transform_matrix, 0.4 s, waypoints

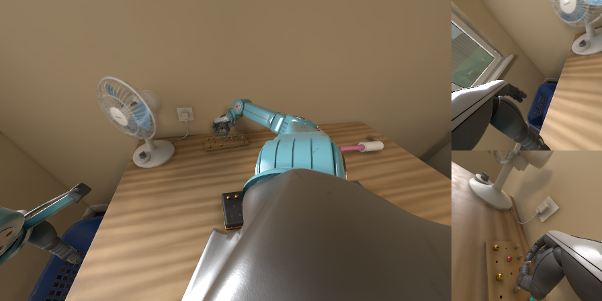R 409 -699 71, 6 -1 -100, 98 -21 6, 1, tips 18 34 106, 19 57 108, 7 45 63. L 471 -43 225, 0 0 -100, -100 0 0, 96, tips 15 12 123, 21 -106 124, 4 -106 125. Base. Head -68 42. Camera 123 -78 562, 28 -69 -67, -93 -38 0
right matrix: 0.214 0.975 0.059 0.409 0.977 -0.214 -0.014 -0.699 -0.001 0.061 -0.998 0.071; gripper: 0.001; thumb: 0.018 0.034 0.106; index: 0.019 0.057 0.108; middle: 0.007 0.045 0.063
left matrix: 0.001 -1.000 -0.003 0.471 -1.000 -0.001 0.000 -0.043 0.000 0.003 -1.000 0.225; gripper: 0.096; thumb: 0.015 0.012 0.123; index: 0.021 -0.106 0.124; middle: 0.004 -0.106 0.125
base: 0.000 0.000 0.000
head: -1.182 0.730

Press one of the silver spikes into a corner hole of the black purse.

right matrix: -0.104 0.993 0.060 0.378 0.995 0.103 0.010 -0.637 0.003 0.060 -0.998 0.098; gripper: 0.000; thumb: 0.018 0.039 0.104; index: 0.020 0.052 0.105
left matrix: 0.001 -1.000 -0.005 0.471 -1.000 -0.001 0.001 -0.043 -0.001 0.005 -1.000 0.225
head: -1.180 0.731
